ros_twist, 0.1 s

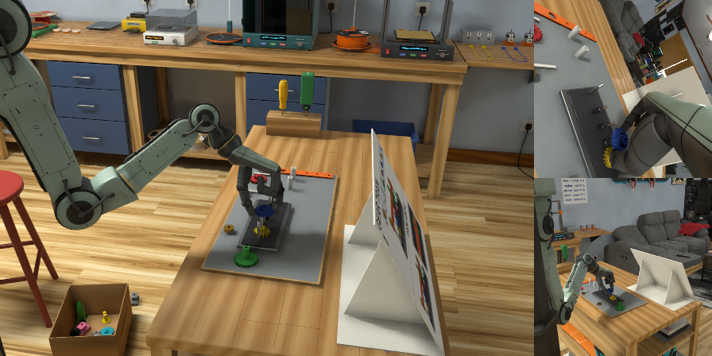R 566 -144 78, -11 -37 -92, 94 -33 3, 25, tips 20 26 148, 19 87 149, 8 54 75, -13 51 68. Base. Camera -8 -1076 740, 47 75 -47, 85 -52 1

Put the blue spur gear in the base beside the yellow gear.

twist: {linear: {x: -0.004, y: -0.008, z: -0.027}, angular: {x: 0.00, y: 0.00, z: 0.00}}
gripper: {position: 0.010}
thumb: {thumb_x: 0.000, thumb_y: 0.000, thumb_z: 0.000}
index: {index_x: 0.000, index_y: 0.000, index_z: 0.000}
middle: {middle_x: 0.000, middle_y: 0.000, middle_z: 0.000}
ring: {ring_x: 0.000, ring_y: 0.000, ring_z: 0.000}
cmd_vel: {linear: {x: 0.000, y: 0.000}, angular: {z: 0.00}}
